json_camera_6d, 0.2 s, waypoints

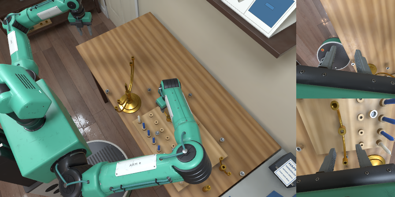R 96 45 1099, 1 45 89, -82 52 -25, 46. L -344 -364 1191, 3 48 88, 100 0 -4, 44. Base. Camera 1146, -3 -48 -88
{"right": {"position": [0.096, 0.045, 1.099], "rotation": [0.577, 0.728, -0.370, -0.817, 0.518, -0.253], "gripper": 0.046}, "left": {"position": [-0.344, -0.364, 1.191], "rotation": [0.019, -0.877, 0.480, 0.999, 0.001, -0.037], "gripper": 0.044}, "base": [0.000, 0.000, 0.000]}

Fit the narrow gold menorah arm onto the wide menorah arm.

{"right": {"position": [0.112, 0.059, 1.108], "rotation": [0.540, 0.730, -0.419, -0.841, 0.491, -0.229], "gripper": 0.046}, "left": {"position": [-0.344, -0.365, 1.191], "rotation": [0.019, -0.877, 0.480, 0.999, 0.001, -0.037], "gripper": 0.044}, "base": [0.000, 0.000, 0.000]}
